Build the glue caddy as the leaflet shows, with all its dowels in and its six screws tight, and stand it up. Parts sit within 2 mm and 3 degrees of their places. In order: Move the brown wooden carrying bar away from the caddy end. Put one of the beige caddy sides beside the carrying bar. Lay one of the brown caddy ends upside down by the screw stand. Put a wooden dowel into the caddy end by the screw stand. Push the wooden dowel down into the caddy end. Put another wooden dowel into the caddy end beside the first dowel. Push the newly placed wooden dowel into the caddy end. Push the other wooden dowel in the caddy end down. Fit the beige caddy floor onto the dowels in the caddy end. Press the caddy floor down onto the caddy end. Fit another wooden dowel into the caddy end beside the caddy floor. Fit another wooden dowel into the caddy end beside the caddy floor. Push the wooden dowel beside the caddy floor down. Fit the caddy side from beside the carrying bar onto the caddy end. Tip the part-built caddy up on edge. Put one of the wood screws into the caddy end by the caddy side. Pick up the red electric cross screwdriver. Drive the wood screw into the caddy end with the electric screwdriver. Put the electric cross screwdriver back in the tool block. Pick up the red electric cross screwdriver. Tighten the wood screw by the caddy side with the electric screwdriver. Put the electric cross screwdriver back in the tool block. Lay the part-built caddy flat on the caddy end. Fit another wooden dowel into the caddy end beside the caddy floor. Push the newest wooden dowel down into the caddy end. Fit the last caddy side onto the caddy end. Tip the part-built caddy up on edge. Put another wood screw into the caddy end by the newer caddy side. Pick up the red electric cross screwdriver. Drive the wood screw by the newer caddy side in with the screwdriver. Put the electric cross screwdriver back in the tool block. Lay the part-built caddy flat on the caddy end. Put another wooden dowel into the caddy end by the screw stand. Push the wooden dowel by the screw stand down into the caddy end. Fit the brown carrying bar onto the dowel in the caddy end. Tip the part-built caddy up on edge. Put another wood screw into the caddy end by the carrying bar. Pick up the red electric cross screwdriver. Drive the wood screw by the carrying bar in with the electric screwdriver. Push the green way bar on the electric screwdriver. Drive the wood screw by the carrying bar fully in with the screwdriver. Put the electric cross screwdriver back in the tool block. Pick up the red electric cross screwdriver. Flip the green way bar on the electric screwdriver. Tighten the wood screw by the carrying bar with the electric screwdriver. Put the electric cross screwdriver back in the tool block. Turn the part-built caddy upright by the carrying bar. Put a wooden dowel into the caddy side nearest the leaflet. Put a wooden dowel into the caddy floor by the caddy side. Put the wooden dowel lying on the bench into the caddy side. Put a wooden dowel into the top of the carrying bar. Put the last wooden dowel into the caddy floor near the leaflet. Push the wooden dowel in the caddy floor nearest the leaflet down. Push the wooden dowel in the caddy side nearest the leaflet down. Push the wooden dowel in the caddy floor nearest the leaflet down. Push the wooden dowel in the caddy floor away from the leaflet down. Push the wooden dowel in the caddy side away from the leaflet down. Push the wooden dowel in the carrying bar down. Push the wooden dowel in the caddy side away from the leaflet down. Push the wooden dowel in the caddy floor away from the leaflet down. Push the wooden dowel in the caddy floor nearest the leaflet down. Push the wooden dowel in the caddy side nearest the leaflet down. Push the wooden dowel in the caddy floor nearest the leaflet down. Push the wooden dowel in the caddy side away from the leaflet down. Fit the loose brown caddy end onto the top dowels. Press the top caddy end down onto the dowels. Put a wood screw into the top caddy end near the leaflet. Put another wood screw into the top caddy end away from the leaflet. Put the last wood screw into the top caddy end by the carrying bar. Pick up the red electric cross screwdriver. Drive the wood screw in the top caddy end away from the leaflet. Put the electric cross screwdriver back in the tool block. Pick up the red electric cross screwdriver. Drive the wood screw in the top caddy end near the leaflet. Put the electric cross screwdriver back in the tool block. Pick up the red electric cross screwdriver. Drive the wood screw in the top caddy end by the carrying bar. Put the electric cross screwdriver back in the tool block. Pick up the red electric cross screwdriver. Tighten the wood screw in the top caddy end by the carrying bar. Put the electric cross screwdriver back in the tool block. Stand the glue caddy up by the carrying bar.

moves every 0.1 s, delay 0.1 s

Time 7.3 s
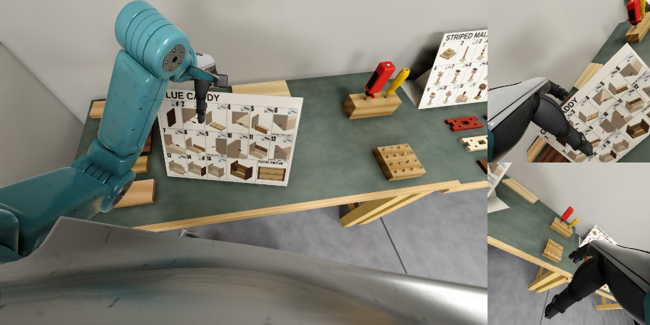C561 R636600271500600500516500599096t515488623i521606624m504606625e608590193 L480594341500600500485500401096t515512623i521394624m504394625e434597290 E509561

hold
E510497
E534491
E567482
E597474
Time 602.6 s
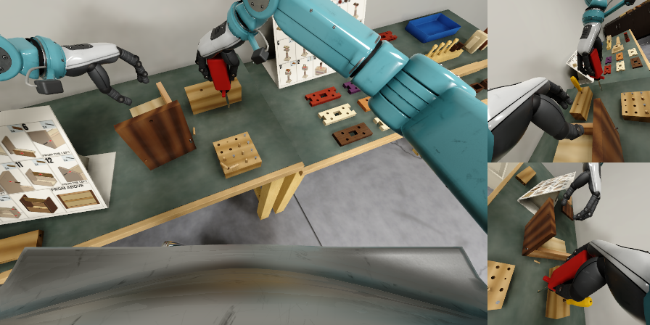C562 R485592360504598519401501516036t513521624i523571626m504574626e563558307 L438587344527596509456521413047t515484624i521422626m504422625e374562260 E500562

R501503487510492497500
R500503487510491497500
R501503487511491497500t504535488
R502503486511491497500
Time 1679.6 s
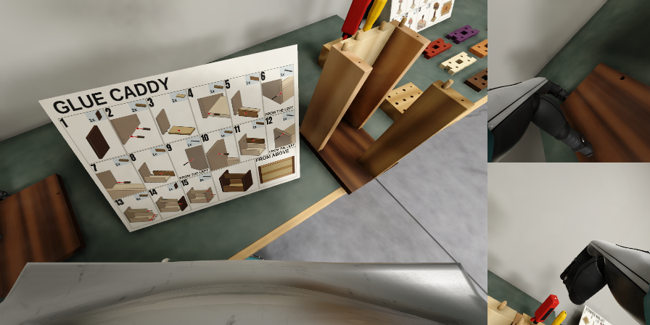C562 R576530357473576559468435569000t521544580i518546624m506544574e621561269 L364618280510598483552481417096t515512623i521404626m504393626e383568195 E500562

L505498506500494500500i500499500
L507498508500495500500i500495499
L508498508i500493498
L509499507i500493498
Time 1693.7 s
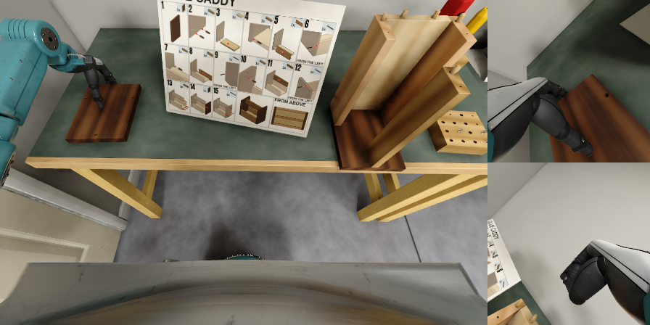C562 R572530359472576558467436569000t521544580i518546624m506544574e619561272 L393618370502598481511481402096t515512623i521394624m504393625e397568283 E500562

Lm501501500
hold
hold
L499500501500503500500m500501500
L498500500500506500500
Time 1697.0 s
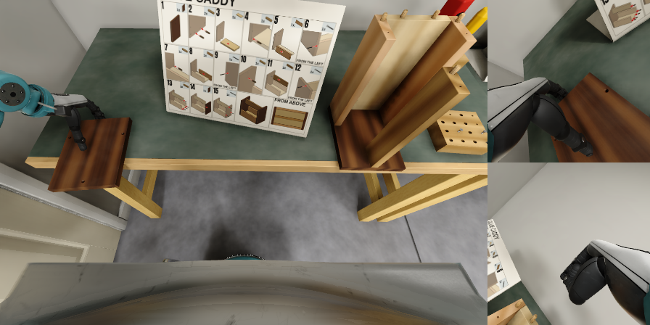C562 R572530359472576558467435569000t521544580i518546624m506544574e619561272 L394618336501598481505481402096t515512623i521400625m504394625e376571251 E500562

Li500506501
Li500506501
hold
hold
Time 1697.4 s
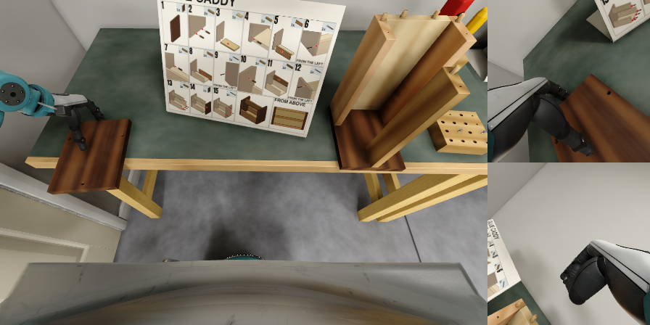C562 R572530359472576558467435569000t521544580i518546624m506544574e619561272 L394618336501598481505481402096t515512623i521404626m504394625e376571251 E500562

Li500503501
hold
Li500503501
hold
hold
Li500502500
Li500501500
hold
hold
Li499500500
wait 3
Li501500500
hold
hold
Li500499500
Li500493498
Li500492498
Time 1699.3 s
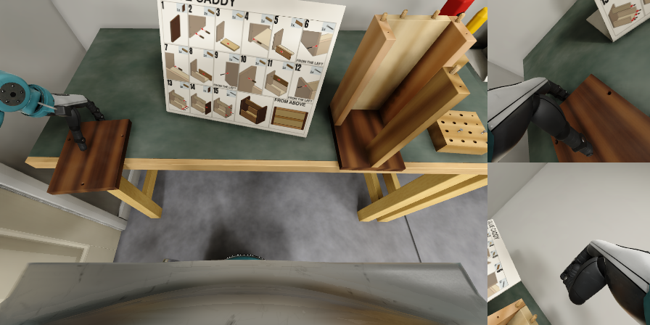C562 R572530359472576558467435569000t521544580i518546624m506544574e619561272 L394618335501598481505481402096t515512623i521401626m504394625e376571251 E500562

Li500493498
hold
hold
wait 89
L500493500
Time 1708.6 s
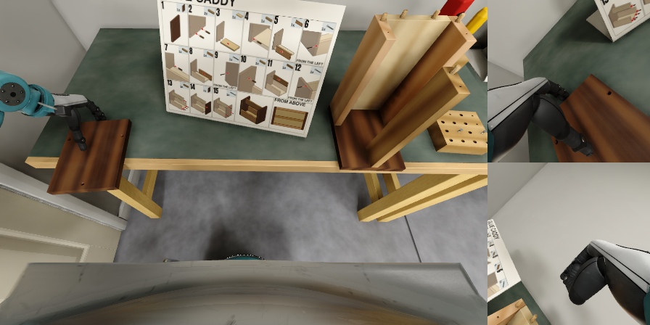C562 R572530359472576558467435569000t521544580i518546624m506544574e619561272 L394618335501598481505481402096t515512623i521394624m504394625e376571251 E500562

L500484500t500498501i500502501m500503501
L500474500
L500467498t500493501i500507501m500503500
L499464495t500495501m500504500
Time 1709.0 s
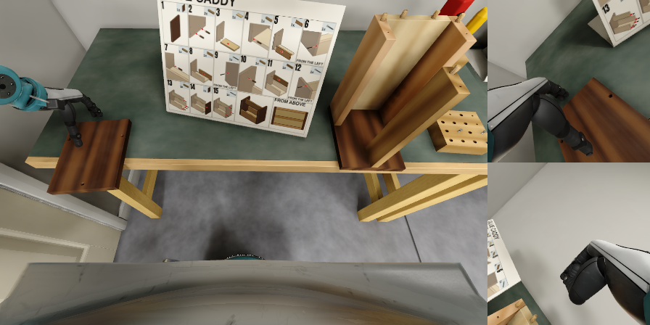C562 R572530359472576558467435569000t521544580i518546624m506544574e619561272 L394610335501598481505481402096t515511623i521396625m504396626e374568252 E500562

L499465492t500494501i500505500m500506500
L499466492i500504500
L499466492t500495500i500507500m500506500
L499466492t500492500i500505500m500510500
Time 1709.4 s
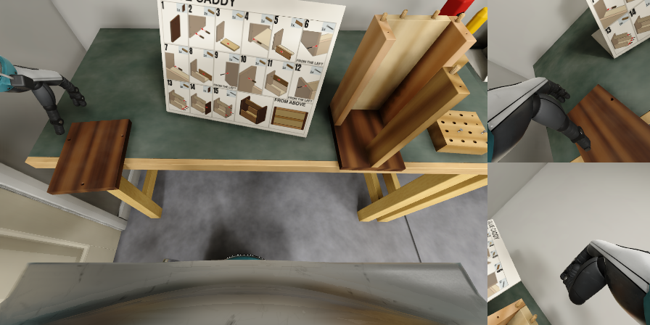C562 R572529359472576558467435569000t521544580i518546624m506544574e619561272 L393596333501598481505481402087t515505624i521403625m504402626e372563251 E500562

L500467492i500506500m500512500
L501471494t500494499i500505500m500505500
L501478495t500492500i500505500m500505500
L500485496t500497500i500505500m500504500
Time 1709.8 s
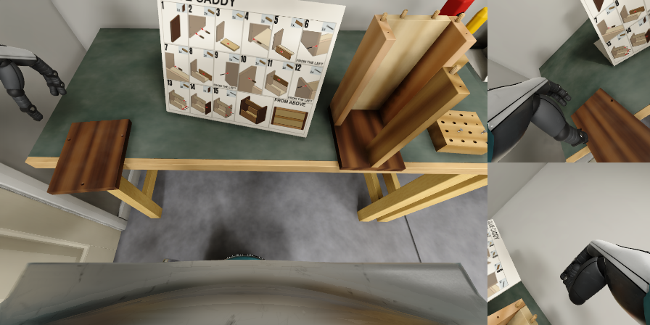C562 R572530359472576558467435569000t521544580i518546624m506544574e619561272 L394583330501598481505481402069t515496625i521411625m504413626e370558252 E500562

L500489496t500497500i500504500
L500494498t500498500
Lt500496500i500503500m500502500
Lt501485499i500510500m500506499
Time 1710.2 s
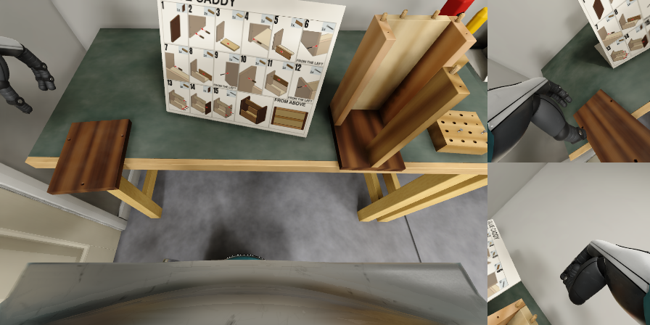C562 R572530359472576558467435569000t521544580i518546624m506544574e619561272 L394577328501598481505481402059t515491625i521416625m504417626e370556252 E500562

Lt500501500i500501500m500501500
Lt500503500i500497500m500498500
L501500504503500499500t499506500m500497500
L503500509506499497500
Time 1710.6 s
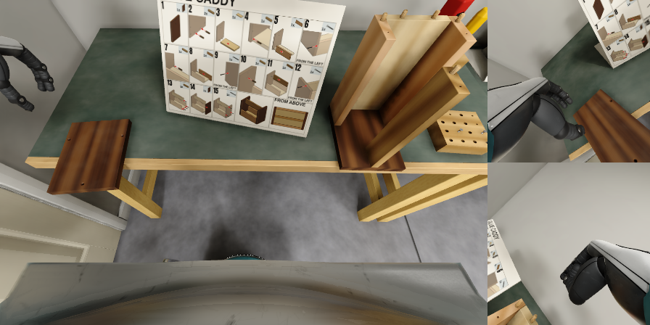C562 R572530359472576558467435569000t521544580i518546624m506544574e619561272 L394578328501598482505482402055t515488625i521418626m504418625e370556252 E500562

L504500515510498495500
L505501520514497494500
L506501522515497493500
L506501523515497493500
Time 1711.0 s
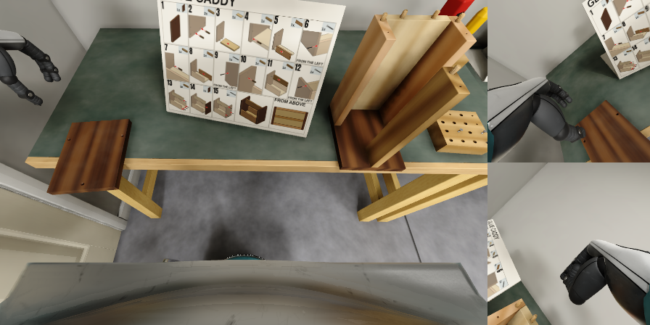C562 R572530359472576558467435569000t521544580i518546624m506544574e619561272 L396578336509600498507498400057t515489625i521417625m504417625e370560250 E500562

L505502523515497493500
L505503523515497493500e505515496
L504501522515497493500
L502499519515496493500
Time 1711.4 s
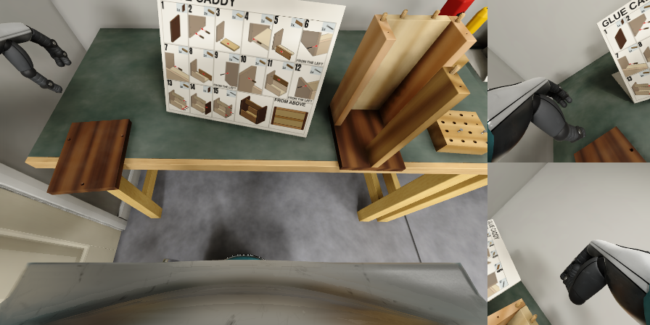C562 R572530359472576558467435569000t521544580i518546624m506544574e619561272 L398578347518596520512518402057t515489625i521417625m504417625e373566249 E500562

L498498514516496494500
L495498509516496495500
L494498506515495495500
L493498506515495495500
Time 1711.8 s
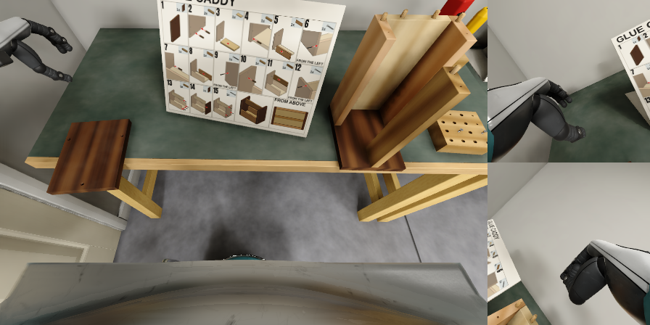C562 R572529359472576558467435569000t521544580i518546624m506544574e619560272 L397577353524587543520539410057t515489625i521417625m504417625e376574244 E500562

L493499506515496495500
L492499506515496495500
L491499501516495496500
L489499495516495497500
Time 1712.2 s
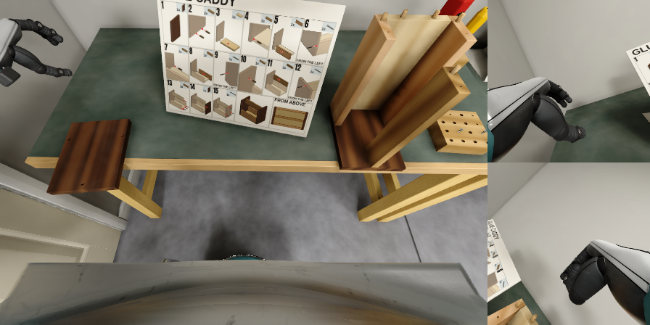C562 R572529359472576558467435569000t521544580i518546624m506544574e619560272 L394576356527573563529556422057t515489625i521417625m504417625e382583239 E500562

L487500489516495499500
L485501485516495500500
L484502483516495500500
L484502482516495500500
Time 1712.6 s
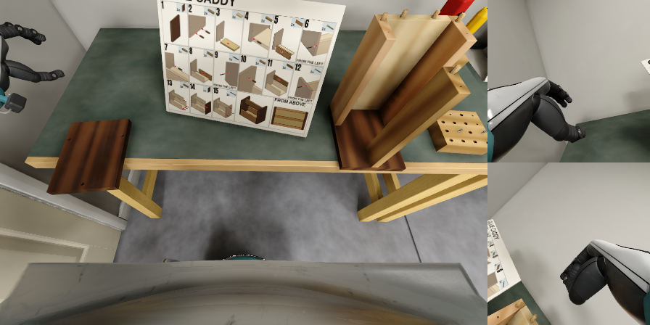C562 R572529359472576558467435569000t521544580i518546624m506544574e619560272 L389575352523558578534571438057t515489625i521417625m504417625e387589232 E500562

L485502479515496501500
L487503475514497502500
L490505468512498503500
L492506463511498505500
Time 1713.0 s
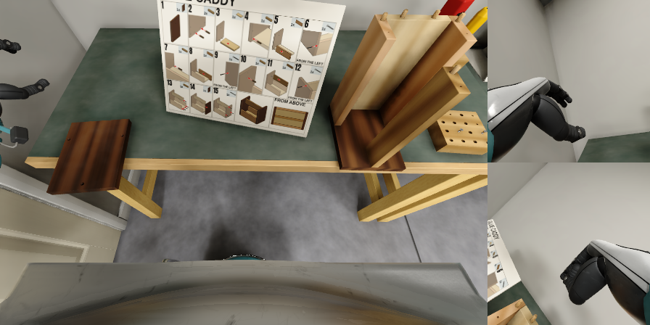C562 R572529359472576558467435569000t521544580i518546624m506544574e619560272 L382575342516537591536584459057t515489625i521417625m504417625e391591216 E500562

L493506462511499506500
L493507464511499506500
L492507466511499506500
L493507467510500506500
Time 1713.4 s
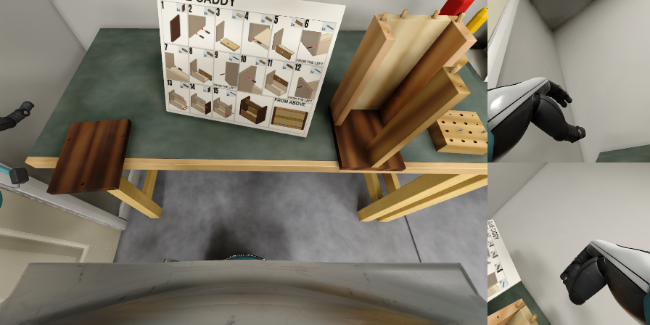C562 R572529359472576558467435569000t521544580i518546624m506544574e619561272 L379578326511523597528592474057t515489625i521417625m504417625e392586203 E500562

L499508466508502507500
L505508465505503508500
L508507464504504508500
L509507464503504507500
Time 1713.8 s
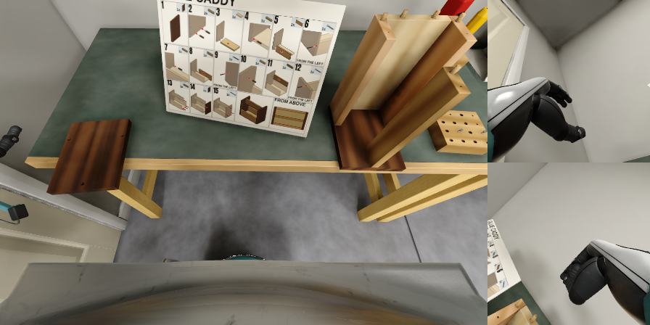C562 R572529359472576558467435569000t521544580i518546624m506544574e619560272 L379580310512515598517597484057t515489625i521417625m504417625e393580192 E500562

L509508464503504507500
L508508465504504508500
L507509465504504508500
L507511466503504507500
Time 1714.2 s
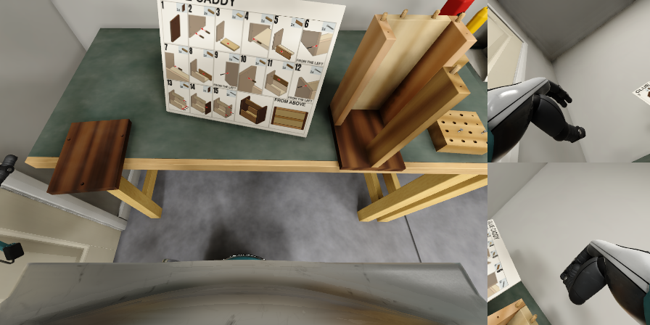C562 R572529359472576558467435569000t521544580i518546624m506544574e619560272 L383583295515511598505599488057t515489625i521417625m504417625e396574184 E500562

L506518474503503505500
L505526484503502503500
L502533492503502501500
L500536495503502499500
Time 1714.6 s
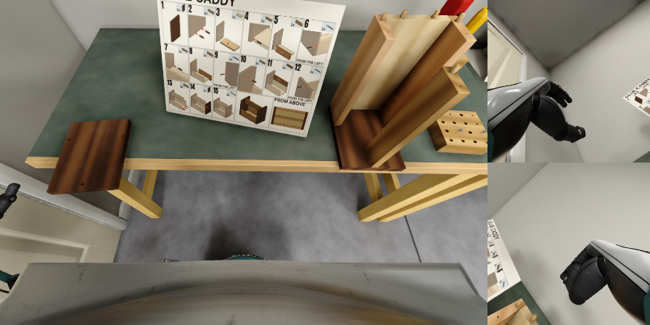C562 R572529359472576558467435569000t521544580i518546624m506544574e619560272 L385592284518508598498600493057t515489625i521417625m504417625e398577184 E500562

L500537497503501499500
L501537498503501499500
L502537498503501499500
L503536498502501500500
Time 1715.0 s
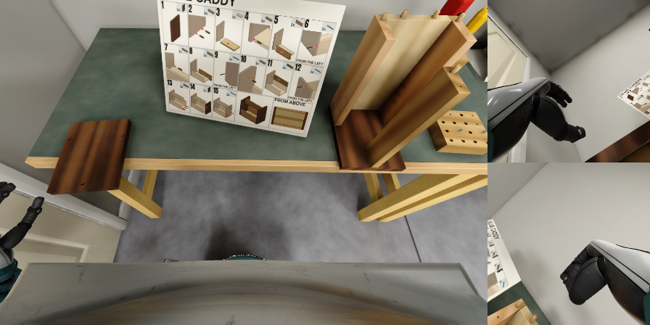C562 R572529359472576558467436569000t521544580i518546624m506544574e619560272 L386606283520503598499600498057t515489625i521417625m504417625e400585190 E500562

L502531499501500500500
L501524501500500500500
L501518502
L501512501
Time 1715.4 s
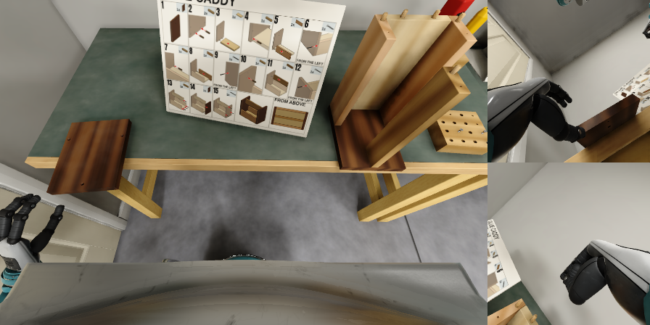C562 R572529359472576558467436569000t521544580i518546624m506544574e619560272 L386620282520500598500600500057t515489625i521417625m504417625e402593201 E500562

L501506501
L500502501
hold
hold
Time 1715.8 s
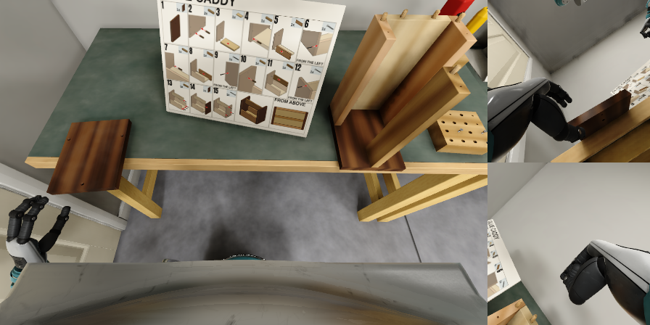C562 R572529359472576558467435569000t521544580i518546624m506544574e619560272 L387622283520500598500600500057t515489625i521417625m504417625e403594203 E500562

hold
hold
hold
L499500500
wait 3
L501500504i500501500
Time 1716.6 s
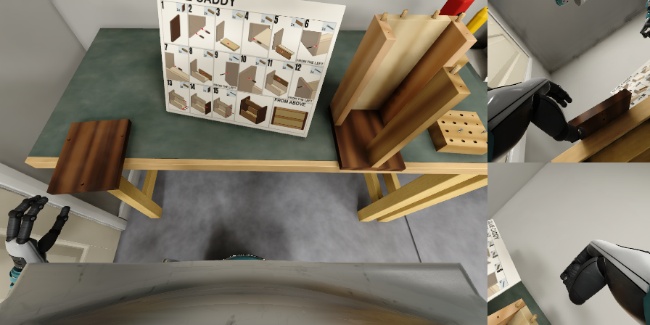C562 R572529359472576558467435569000t521544580i518546624m506544574e619560272 L386622283520500598500600500057t515489625i521417625m504417625e402594203 E500562

L502500510t500499500i500502500m500501500
L504501517
L504501522t500498500i500502500m500502500
L504501523t500494500i500503500
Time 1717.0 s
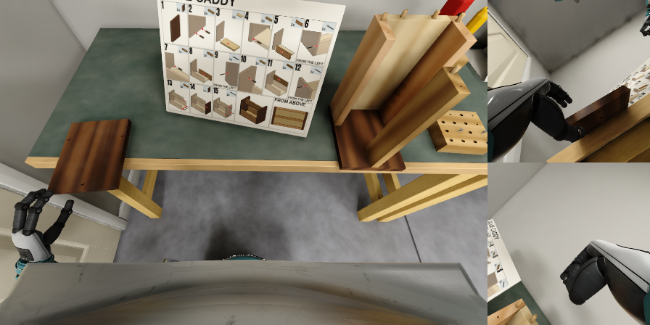C562 R572529359472576558467435569000t521544580i518546624m506544574e619560272 L388622289520500598500600500055t515488625i521419625m504418625e403596207 E500562

L504500523t500498500m500502500
L505500522t500494500i500504500m500502500
L505500521t501482497i500512498m500507499
L504500518t500498500i500503500m500504500
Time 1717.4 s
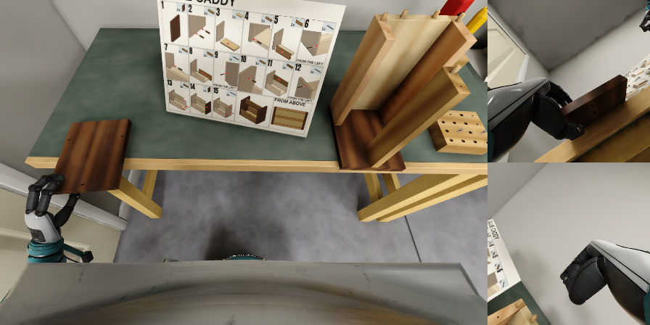C562 R572529359472576558467435569000t521544580i518546624m506544574e619560272 L390622299520500598500600500041t515479624i521425625m504422625e403598212 E500562

L502500514t500493499i500506500m500504500
L502500509t499507501i500497501m500501501
L502500506
L501500503
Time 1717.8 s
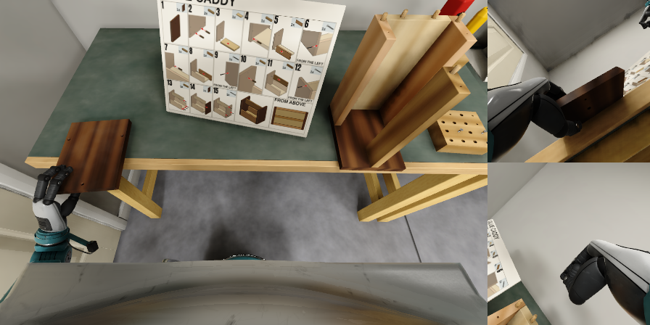C562 R572529359472576558467435569000t521544580i518546624m506544574e619560272 L390622304520500598500600500039t515479624i521427625m504425626e403599215 E500562

Lt500502500
hold
L500500500
Lt501497500i500503500m500504500
Lt500495500i500506500m500506500
Lt500495500m500506500
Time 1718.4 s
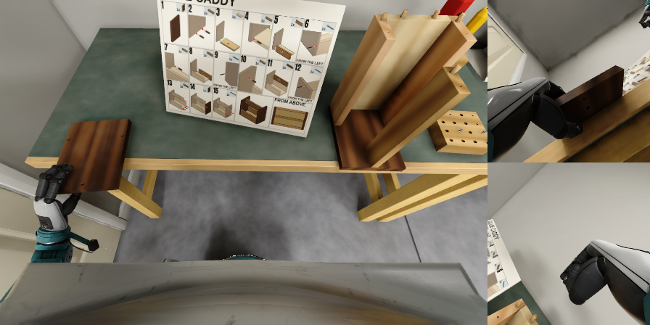C562 R572529359472576558467435569000t521544580i518546624m506544574e619560272 L390622304520500598500600500038t515480624i521427626m504427626e403599215 E500562

Lt500496500i500506500m500506500
Lt500496500i500506500m500506500
Lt500496500i500506500m500506500
Lt500496500i500506500m500506500
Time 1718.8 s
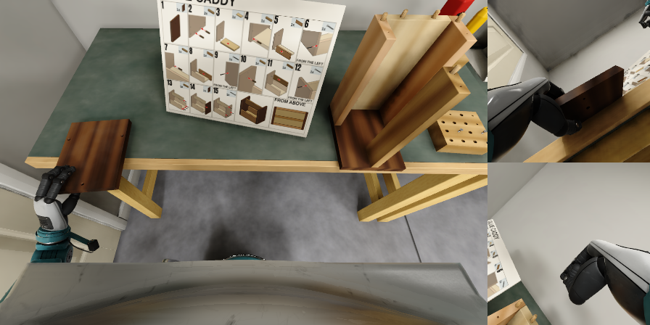C562 R572529359472576558467435569000t521544580i518546624m506544574e619560272 L390622304520500598500600500023t515474624i521436626m504436626e403599215 E500562

Lt500496500i500506500m500506500
Lt500495500m500501500
Lt500495500i500501499m500500499
Lt500495500
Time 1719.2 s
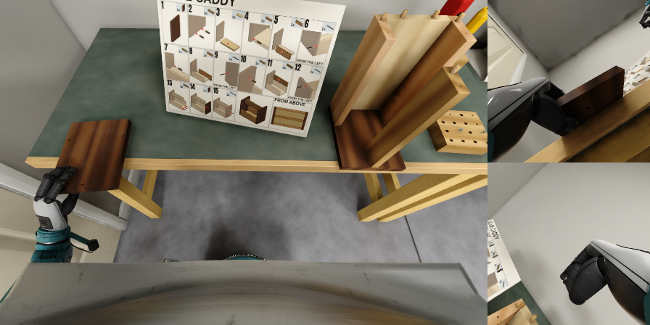C562 R572529359472576558467435569000t521544580i518546624m506544574e619560272 L390622304520500598500600500016t515469625i521438626m504438626e403599215 E500562

Lt501492497i500510497m500506498
Lt503475490i499522492m501513495
Lt505460479i498532485m501518492
L500501500t506456475i498533482m501518491
Lt506456474
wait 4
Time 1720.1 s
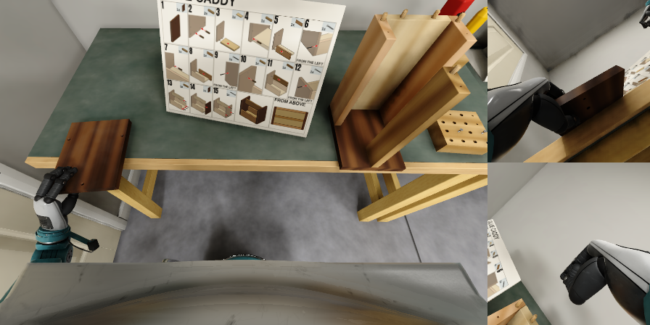C562 R572529359472576558467435569000t521544580i518546624m506544574e619560272 L390622304520500598500600500011t516467624i521441626m505440625e403599215 E500562

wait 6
L500499500
L501497500
L500495500
L499493500
L499490500
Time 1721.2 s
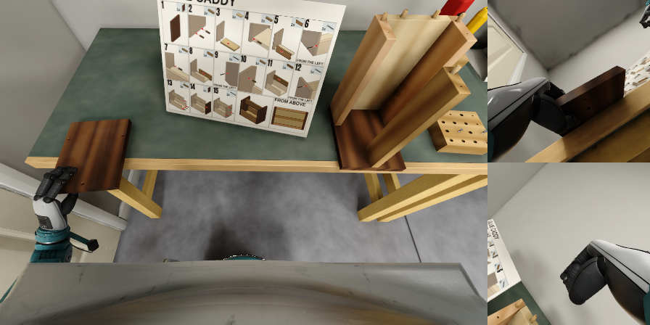C562 R572529359472576558467435569000t521544580i518546624m506544574e619560272 L391621304520500598500600500011t515467624i521441625m505441625e403598214 E500562

L500487499
L501486499
L501486499
L500486499
